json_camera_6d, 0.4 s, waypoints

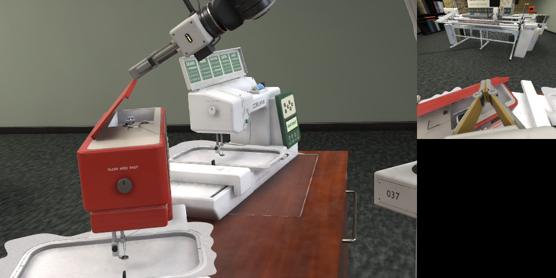R -145 -140 1068, -80 45 40, 22 -40 89, 0. Camera 467, -7 -97 -21
{"arm": {"position": [-0.145, -0.140, 1.068], "rotation": [-0.561, -0.798, -0.218, 0.219, -0.397, 0.891], "gripper": 0.000}}

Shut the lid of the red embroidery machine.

{"arm": {"position": [-0.137, -0.120, 1.073], "rotation": [-0.520, -0.826, -0.219, 0.245, -0.390, 0.888], "gripper": 0.000}}
